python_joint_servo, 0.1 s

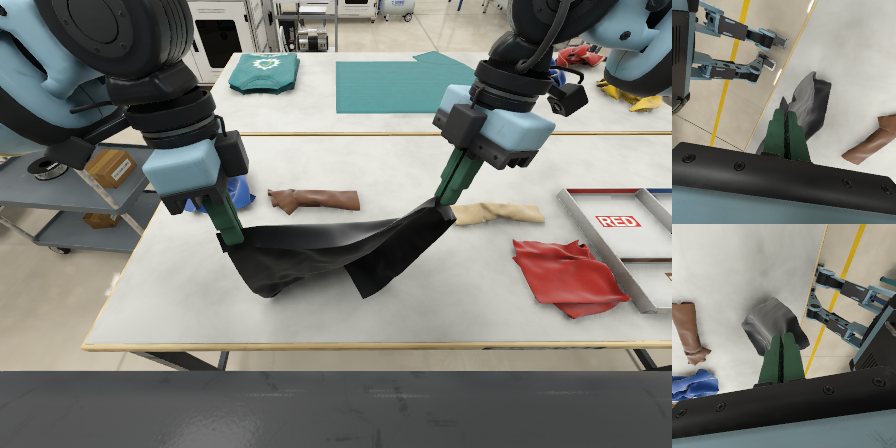R joints 135 42 -99 109 -59 87 134, 414 -152 1103, -16 16 -97, -92 -37 9, 3. L joints 113 38 -71 119 114 -102 10, 352 126 1101, -20 -11 -97, 95 23 -22, 3. Torso joints 452. Base. Head 0 52. Camera 162 0 1360, 62 0 -79, 0 -100 0
right.servo_j([2.349, 0.734, -1.728, 1.902, -1.032, 1.511, 2.343])
right.gripper.move(0.003)
left.servo_j([1.972, 0.663, -1.233, 2.076, 1.987, -1.781, 0.172])
left.gripper.move(0.003)
torso.move(0.452)
base.move(0.000, 0.000, 0.000)
head.move(0.000, 0.908)

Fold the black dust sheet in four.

right.servo_j([2.404, 0.728, -1.710, 1.933, -0.949, 1.547, 2.457])
right.gripper.move(0.005)
left.servo_j([2.036, 0.684, -1.236, 2.040, 2.065, -1.799, 0.054])
left.gripper.move(0.006)
head.move(-0.001, 0.907)
